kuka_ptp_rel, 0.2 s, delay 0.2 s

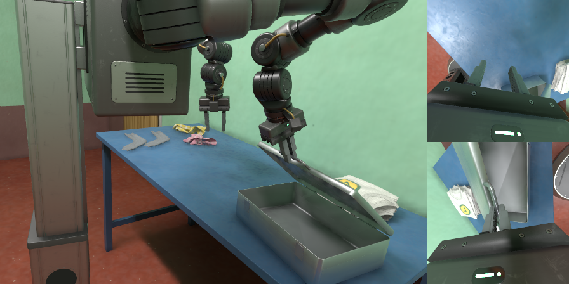R joints 104 6 -121 131 -70 -31 118, 448 -107 270, 43 3 -90, -90 -6 -43, 8. L joints 95 51 -115 127 -71 -18 46, 424 331 233, 14 3 -99, 87 -48 11, 50. Torso joints 879. Base. Camera -77 -765 541, 39 87 -29, 92 -39 8

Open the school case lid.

R: PTP_REL {A1 1.57, A2 1.56, A3 1.38, A4 -2.22, A5 0.46, A6 1.87, A7 -3.96}
R: GRIP(6.0)
L: PTP_REL {A1 -0.01, A2 0.03, A3 0.00, A4 -0.03, A5 0.02, A6 0.01, A7 -0.06}
